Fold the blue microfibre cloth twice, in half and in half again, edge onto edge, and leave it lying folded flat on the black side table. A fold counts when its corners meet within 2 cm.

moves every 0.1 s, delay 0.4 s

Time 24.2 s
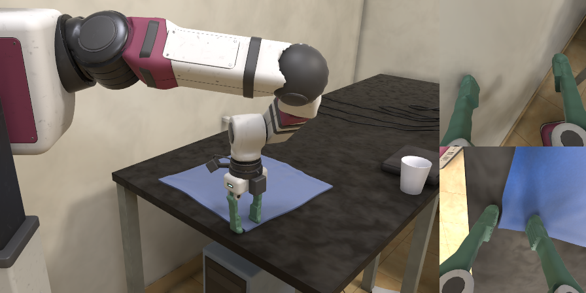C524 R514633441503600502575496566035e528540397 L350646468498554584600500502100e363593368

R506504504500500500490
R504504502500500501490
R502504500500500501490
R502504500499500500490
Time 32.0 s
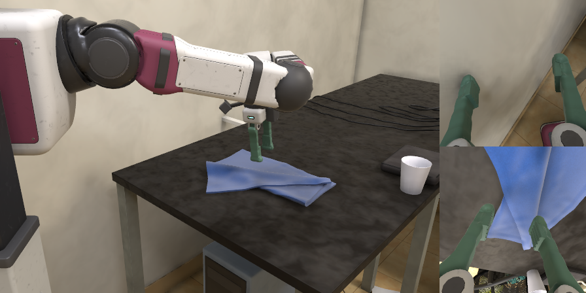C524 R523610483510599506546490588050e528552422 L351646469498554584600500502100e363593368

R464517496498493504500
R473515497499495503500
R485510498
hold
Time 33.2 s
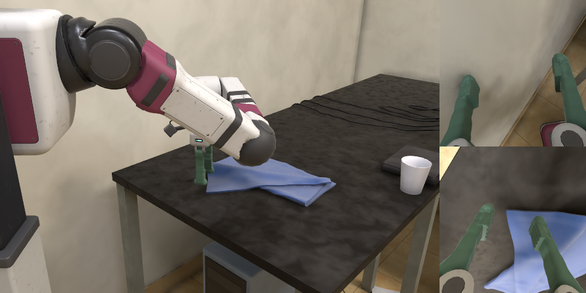C524 R490625479500600500524500597050e515579426 L351646469498554584600500502100e363593368

R501507501501502499500
R500504500501501500488
R501503502
R502503505500500500477
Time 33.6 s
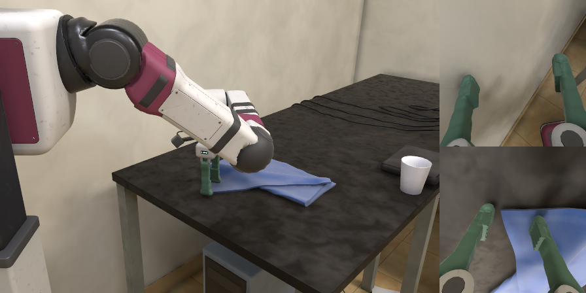C524 R494632480500600502531498595050e513581423 L351646469498554584600500502100e363593368

R502503507
R502503507499500500471
R502504506
R502504505499500501490
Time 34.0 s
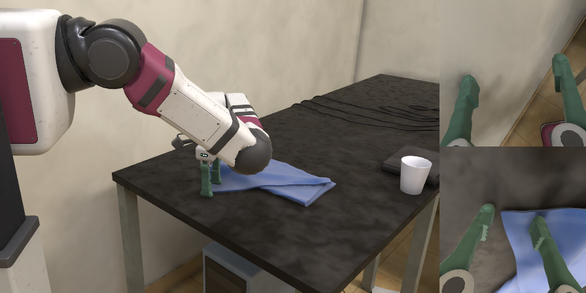C524 R494633481501600504532496595047e513581422 L350646468498554584600500502100e363593368

R502503505499500501490
R502503505499500500492
R502503505499500500493
R502503504499500500492
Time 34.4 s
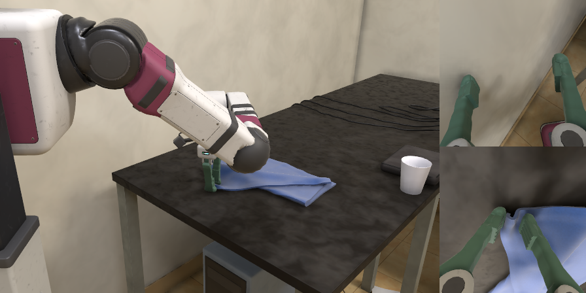C524 R495633484501600504532496595017e512582425 L350646469498554584600500502100e363593368

R501503502500500500492
R500503499500500501495
hold
R500503499499500500500
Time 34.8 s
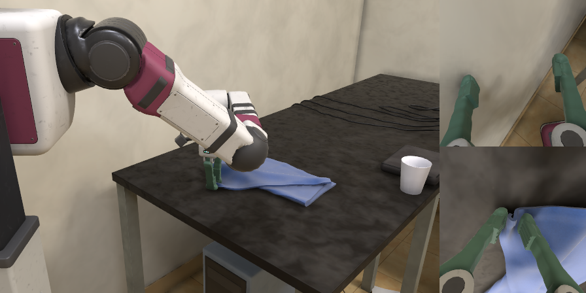C524 R496633486501600503532496595014e512582427 L350646468498554584600500502100e363593368

hold
hold
R500502499
hold
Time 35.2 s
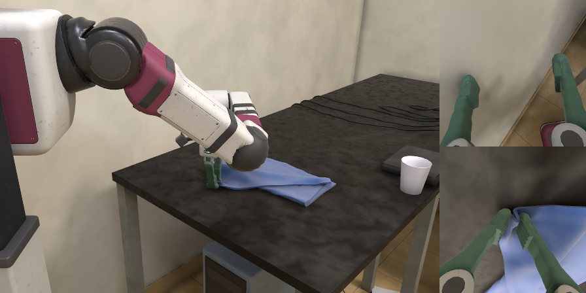C524 R496634487501600504532496595007e512582427 L351646468498554584600500502100e363593368

R500502499499500500490
hold
R500500500
R502489504
R504475509
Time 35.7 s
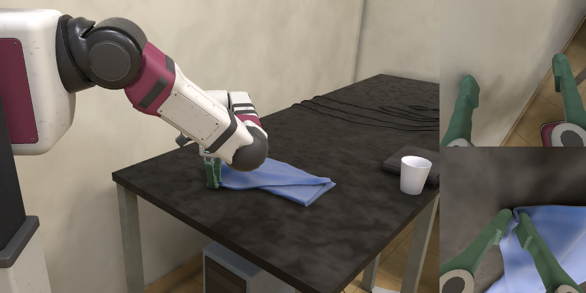C524 R496634487501600504532496595005e512582427 L351646468498554584600500502100e363593368

R506464515
R507460521499500501500
R509462526
R511466530
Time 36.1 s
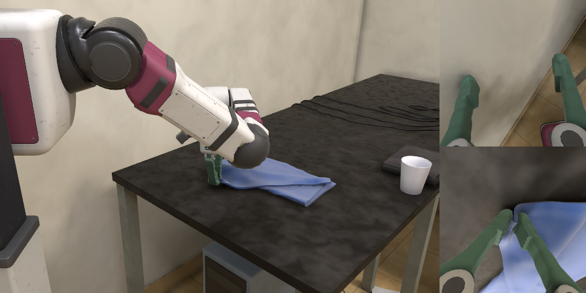C524 R497630488501600503532497595004e512581428 L351646469498554584600500502100e363593368

R513473535500501500500
R515482540501501500500
R516495543
R516507543499500499500
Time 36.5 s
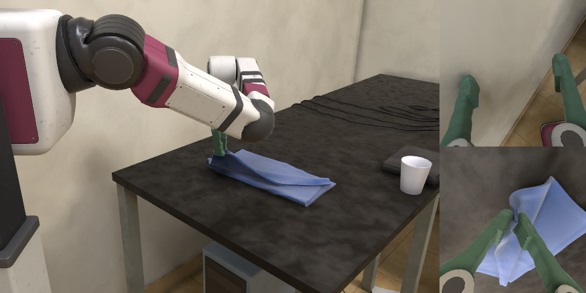C524 R500613498500600502532498595004e515572439 L351646469498554584600500502100e363593368

R514518538
R512526533500500498500
R510528524
R507525516503500497500
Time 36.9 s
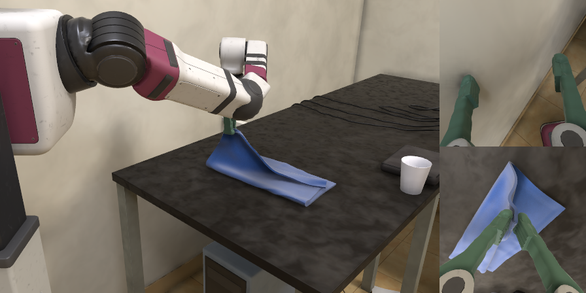C524 R507608515498600501533499594004e511566454 L351646468498554584600500502100e363593368

R504515509
hold
hold
hold
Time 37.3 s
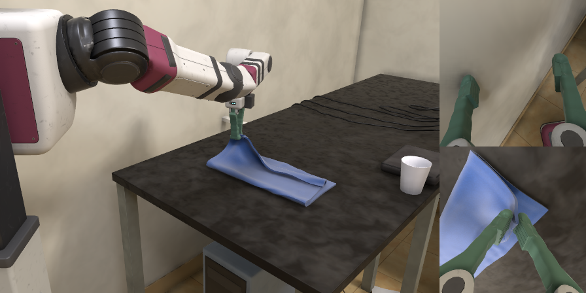C524 R511618528499600500533501594004e501561469 L351646469498554584600500502100e363593368

hold
hold
hold
hold
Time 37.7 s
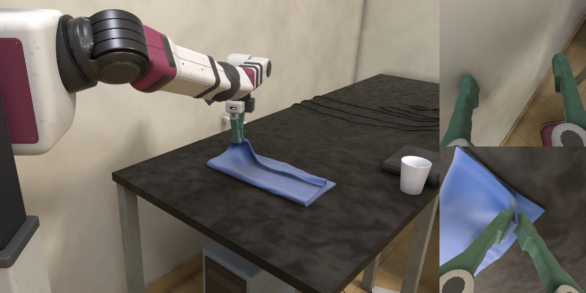C524 R512620530501600502533498594004e499561470 L351646469498554584600500502100e363593368

hold
hold
hold
hold
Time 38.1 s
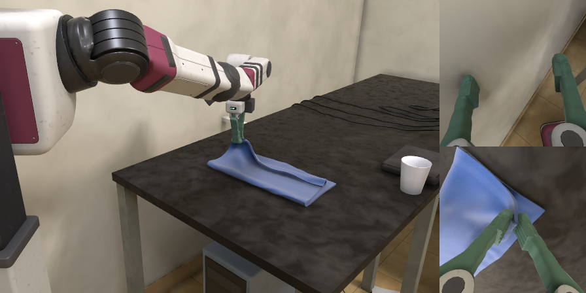C524 R512620529501600502533498594004e499561470 L351646469498554584600500502100e363593368

hold
hold
hold
R501507503503500498500
R503514507505500497500
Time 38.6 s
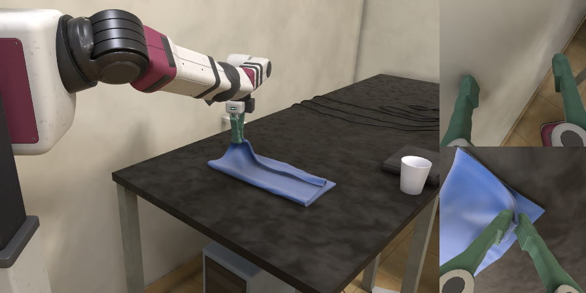C524 R512620529501600502533498594004e499561470 L351646469498554584600500502100e363593368

R504517509506500496500
R504517509507500496540
R502515506506500496540
R502511505505500497540
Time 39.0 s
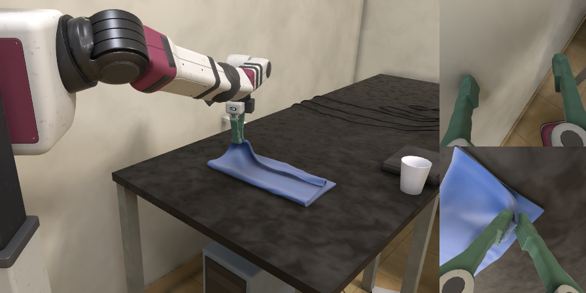C524 R512622530502600504533496594004e499562469 L351646469498554584600500502100e363593368

R502505504503500498540
R501500502501500499540
R501497502501500500500
R501495504502500499500
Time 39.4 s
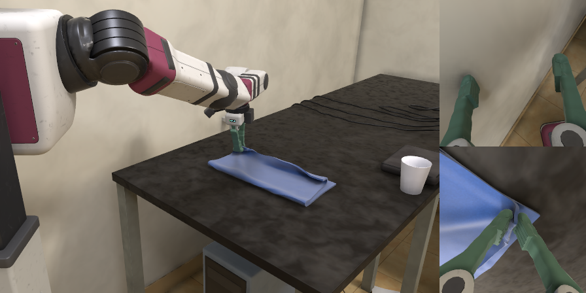C524 R514629533508599512533486593004e498566468 L351646469498554584600500502100e363593368

R502495507503500498500
R504495509504500498500
R505494512505500497500
R505494513505500496500
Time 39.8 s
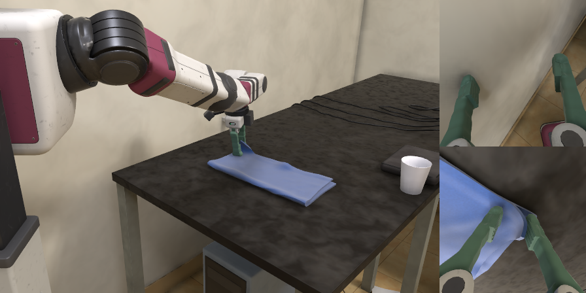C524 R514630535509598515533483593033e498566468 L351646469498554584600500502100e363593368

R502496508504500498500
hold
hold
hold
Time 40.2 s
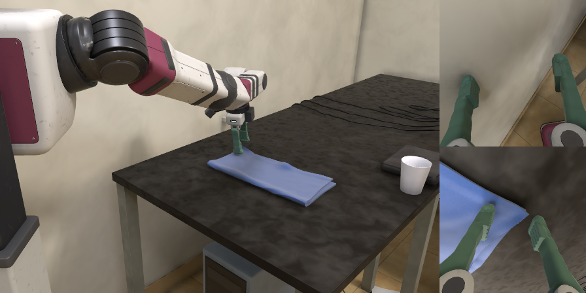C524 R516627539513597521532476592049e498565469 L351646469498554584600500502100e363593368

R502483498
R505467495500501500500
R513462485500509502500
R521466475501518505500
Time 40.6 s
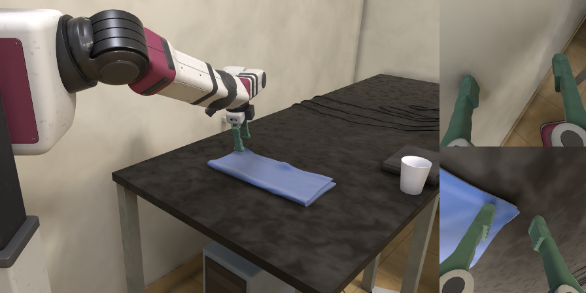C524 R516626541514596524532473591049e498565469 L351646469498554584600500502100e363593368

R527476468502526507500
R531486464502533509500
R531494464502536509500
R530498465502538509500
